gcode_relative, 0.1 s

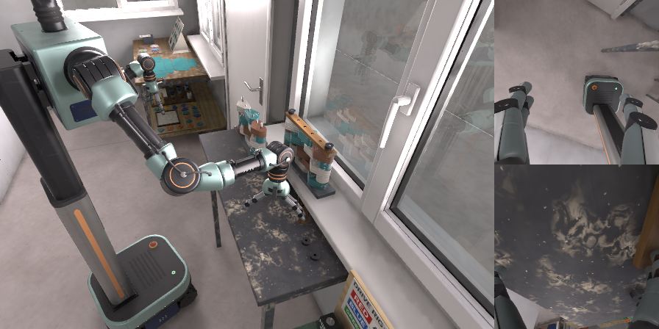R 403 -570 9, -16 -13 -98, 60 -80 1, 126, tips 0 -102 126, 12 102 129, -12 101 129. L 424 326 69, 0 0 -100, 0 -100 0, 126, tips 0 75 145, 12 -74 147, -12 -74 147. Base. Camera -112 -1030 782, 51 59 -62, 76 -65 0

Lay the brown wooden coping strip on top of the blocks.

T1 G91 G1 X-1.0 Y-0.2 Z0.0
